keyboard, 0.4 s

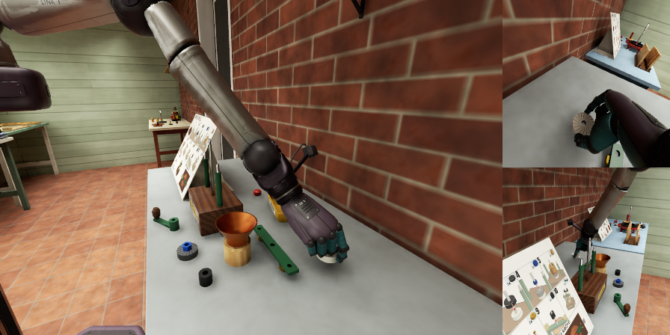R 154 306 391, 31 93 19, 51 1 -86, 26, tips 15 18 124, 15 73 125, 6 45 63, -10 42 56, -22 41 51. Base. Camera 348, 0 31 95, 100 2 0

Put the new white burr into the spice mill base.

> a5 r4 w4 x15 B 4 57 0.0
